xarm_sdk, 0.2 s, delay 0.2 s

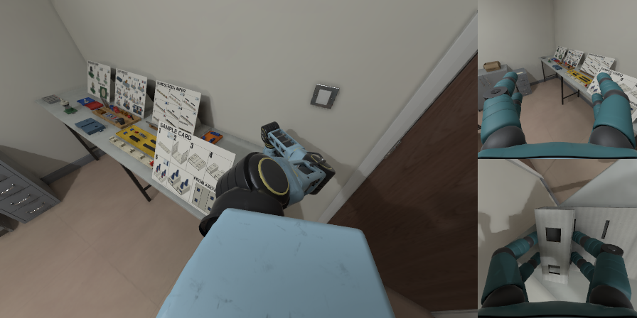R -6 -713 24, -17 -10 -98, 83 52 -20, 42, tips 19 -30 131, 19 28 131, -19 28 131, -19 -30 131. L 453 140 517, 62 -78 -7, -78 -62 -6, 112, tips 19 66 131, 19 -66 131, -19 -66 131, -19 66 131. Base. Head -80 44. Camera 65 -82 641, 13 -71 -70, -98 -18 0
right.set_servo_cartesian([-6.1, -713.2, 24.3, -168.6, -0.1, 121.7])
right.set_gripper_position(319)
right.move_thumb(18.7, -29.9, 130.8)
right.move_index(18.6, 28.2, 130.8)
right.move_middle(-18.6, 27.9, 130.7)
right.move_ring(-18.6, -30.0, 130.9)
left.set_servo_cartesian([453.3, 139.8, 517.0, -139.7, -84.5, -91.7])
left.set_gripper_position(850)
left.move_thumb(18.6, 66.1, 131.1)
left.move_index(18.6, -66.1, 131.0)
left.move_middle(-18.6, -66.1, 131.0)
left.move_ring(-18.6, 66.1, 131.0)
base.move(0.0, 0.0, 0.0)
head.move(-79.9, 44.0)

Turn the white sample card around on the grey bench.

right.set_servo_cartesian([16.5, -740.3, 25.0, -168.0, 0.0, 163.0])
right.set_gripper_position(205)
right.move_thumb(18.7, -23.1, 129.7)
right.move_index(18.6, 17.3, 128.8)
right.move_middle(-18.6, 18.4, 128.9)
right.move_ring(-18.6, -18.1, 128.3)
left.set_servo_cartesian([453.3, 139.7, 516.9, -140.1, -84.4, -91.3])
left.move_thumb(18.6, 66.1, 131.0)
left.move_ring(-18.6, 66.2, 131.0)
